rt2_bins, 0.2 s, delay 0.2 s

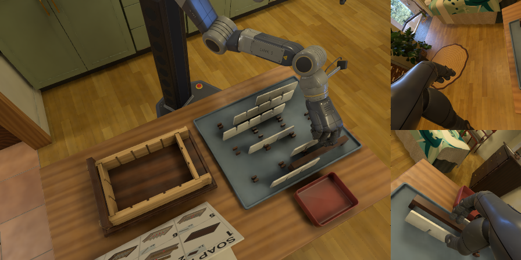R 681 -261 83, 8 -5 -100, 86 -50 9, 27, tips 15 26 124, 24 68 126, 6 68 125, -10 40 66, -22 39 60. L 493 114 266, 0 0 -100, -100 0 0, 96, tips 15 12 123, 21 -106 124, 4 -106 125, -13 -107 122, -28 -104 102. Base. Camera 603 -761 759, -32 40 -86, 83 55 -5

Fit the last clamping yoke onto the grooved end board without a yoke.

0 127 129 118 130 128 128 210 128 132 128 128 124 128 128 124 128 128 128 128 128 128 128 128 128 128 128 128 128 0 128 128 128 128 128 128 128 128 128 128 128 128 128 128 128 128 128 128
